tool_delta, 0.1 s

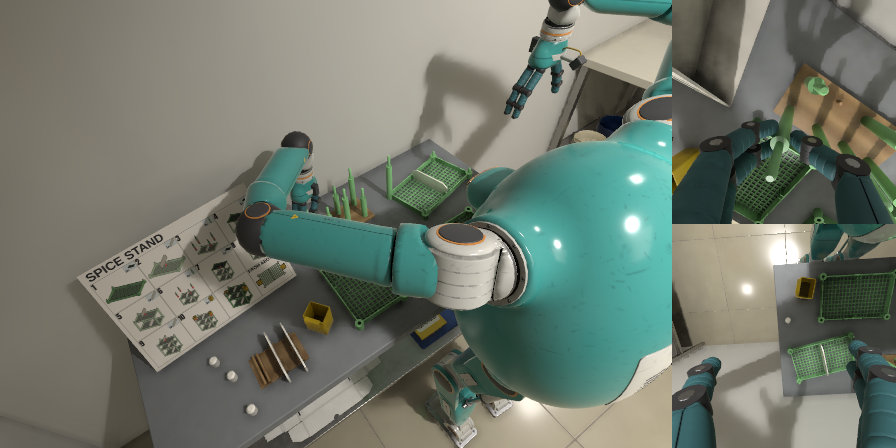R 415 544 812, -1 100 0, -85 0 -52, 126, tips 0 -75 146, 12 74 147, -12 74 147. L -170 766 681, -5 99 -10, 47 11 88, 10, tips 0 14 146, 12 -13 147, -12 -12 147. Base. Camera 883, -9 76 65, 99 12 0

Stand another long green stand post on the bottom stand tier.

R500500500 L500500500500500500490t500475487i500519492m500515493 B500500500
